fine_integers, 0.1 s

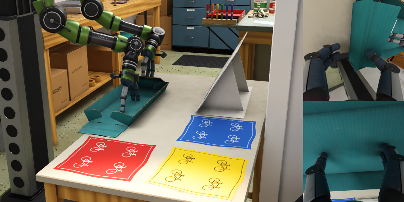R 476 -95 16, 0 0 -100, 0 100 0, 126, tips 0 -75 145, 12 74 146, -12 74 146. L 452 183 54, 0 -48 -88, 1 -88 48, 63, tips 0 41 146, 12 -40 146, -12 -40 147. Base. Camera 1119 -1645 621, -31 89 -34, 95 33 -1
47637,-9526,1604,-42,31410,53,12610,0,-7497,14526,1151,7413,14632,-1151,7427,14619,45195,18267,5367,26385,84,5,6345,0,4080,14596,1152,-3964,14649,-1152,-3985,14665,0,0,0

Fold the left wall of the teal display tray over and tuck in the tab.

47504,-9613,1046,-58,31444,77,11694,0,-7082,14693,1152,7193,14715,-1152,7104,14716,45232,17994,5293,26493,74,-13,6069,0,3759,14610,1151,-3999,14652,-1152,-4060,14658,-16,-2,0
